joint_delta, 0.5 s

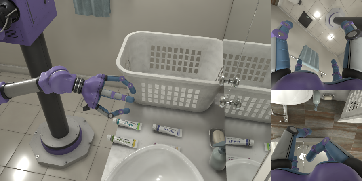R joints 11 68 103 73 -41 -29, 733 -514 1196, 94 13 -32, 11 77 63, 56, tips 0 -37 179, -26 0 113, 0 38 179, -140 0 161. L joints 24 138 127 -70 103 -98, 328 364 1307, 0 0 -100, 0 -100 0, 195, tips 0 110 179, 110 0 179, 0 -110 179, -110 0 179. Camera 931 -1228 1968, -17 70 -70, 97 23 0

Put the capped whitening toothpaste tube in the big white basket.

R590396449554244468499t500500500i500500500m500500500r500500499 L500499500499501500500
